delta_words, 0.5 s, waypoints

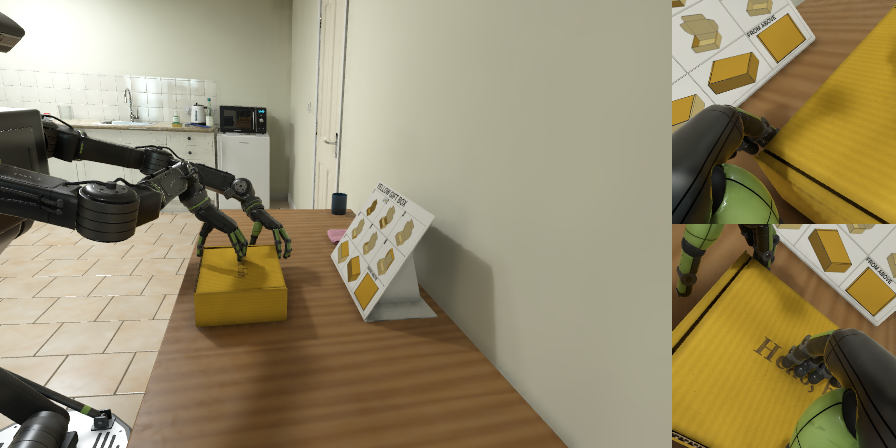R -285 406 1007, -10 100 -2, 97 10 21, 86, tips 15 -4 124, 21 98 125, 4 97 125, -12 98 122, -28 98 106. L -185 453 1141, 1 93 -36, -93 14 34, 93, tips 15 10 123, 21 -91 127, 4 -104 125, -12 -105 121, -27 -103 103. Base. Camera 511, 2 29 96, 100 -5 0

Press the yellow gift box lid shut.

R right 1 up 4 tipaway 0 open 2t500498500i500500500m500502500r500502500l500501499 L right 0 tipaway 0 open 3t500500500i500488498m500500500r500500500l500500500 B500500500
